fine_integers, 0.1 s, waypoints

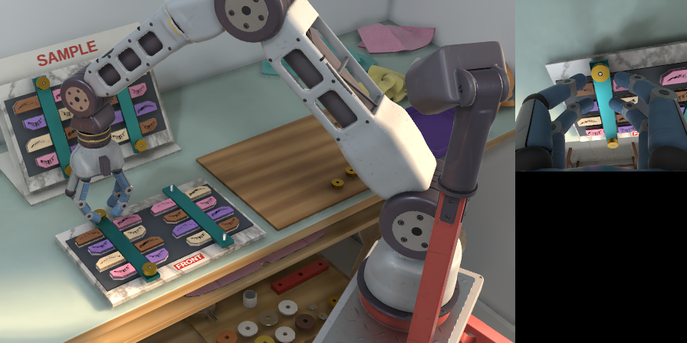R 869 86 64, -6 4 -100, -54 -84 0, 33, tips 17 -25 146, 18 24 147, -18 18 145, -18 -18 145. Base. Camera 94 1056 1051, 34 -73 -59, -89 -46 5
86935,8575,6417,-29938,8801,1074,3294,1745,-2484,14631,1842,2410,14663,-1842,1779,14494,-1842,-1787,14474,0,0,0

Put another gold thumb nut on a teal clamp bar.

86843,8536,6510,-29967,8676,1026,3489,1844,-2513,14625,1842,2564,14655,-1842,2599,14667,-1842,-2587,14646,-28,-22,2
